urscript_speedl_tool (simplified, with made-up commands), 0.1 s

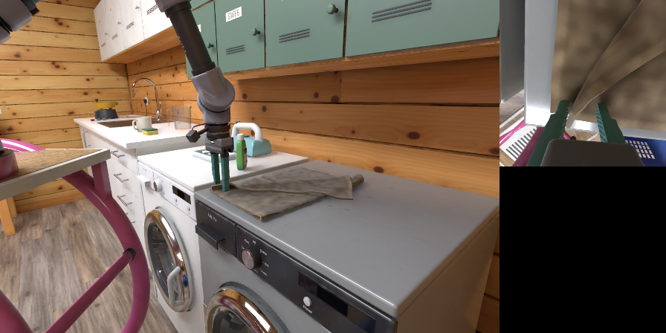R -89 255 747, 0 100 0, 64 0 -77, 34. Camera 284, -1 26 97, 100 3 0

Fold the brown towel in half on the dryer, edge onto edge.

speedl(in_tool([0.028, 0.036, -0.122, 0.00, -0.01, 0.04]), a=5)
rq_move(148)
